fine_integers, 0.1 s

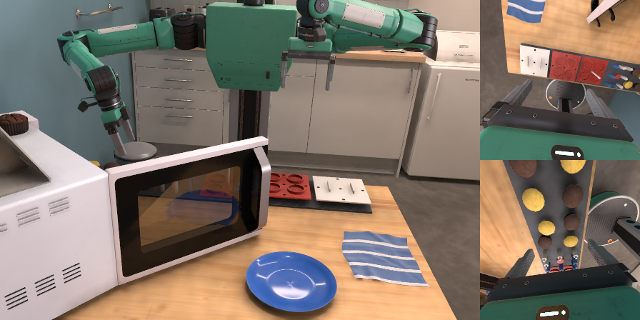R 513 -347 129, -3 29 -96, -99 -11 0, 110. L 548 182 359, 0 0 -100, 0 -100 0, 110. Base. Camera 1708 94 634, -91 -6 -41, -9 100 4
51331,-34730,12901,-21783,19609,3243,11000,54846,18186,35898,-31399,-21,29,11000,0,0,0

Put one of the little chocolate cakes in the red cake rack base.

52639,-32264,12505,-21914,20318,2822,11000,54846,18197,35920,-31399,-21,15,11000,6,14,2
